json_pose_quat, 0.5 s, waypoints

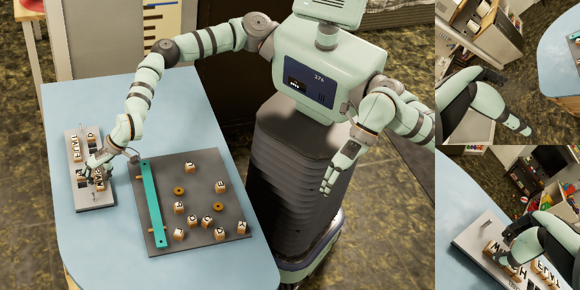R 716 -304 65, 1 0 -100, 84 -55 0, 31, tips 12 18 105, 17 61 106, 4 61 105. L 484 284 336, 0 0 -100, -100 0 0, 81, tips 13 10 103, 18 -89 104, 3 -90 105. Base. Camera 1359 541 1308, -57 -39 -72, -63 77 8
{"right": {"position": [0.716, -0.304, 0.065], "rotation": [0.001, -0.880, -0.475, -0.003], "gripper": 0.031, "thumb": [0.012, 0.018, 0.105], "index": [0.017, 0.061, 0.106], "middle": [0.004, 0.061, 0.105]}, "left": {"position": [0.484, 0.284, 0.336], "rotation": [0.001, 0.708, -0.707, 0.000], "gripper": 0.081, "thumb": [0.013, 0.010, 0.103], "index": [0.018, -0.089, 0.104], "middle": [0.003, -0.090, 0.105]}, "base": [0.000, 0.000, 0.000]}

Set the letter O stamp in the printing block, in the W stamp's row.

{"right": {"position": [0.707, -0.278, 0.102], "rotation": [0.001, -0.856, -0.516, -0.001], "gripper": 0.034, "thumb": [0.013, 0.016, 0.105], "index": [0.017, 0.062, 0.106], "middle": [0.004, 0.063, 0.105]}, "left": {"rotation": [0.001, 0.707, -0.707, 0.000]}}
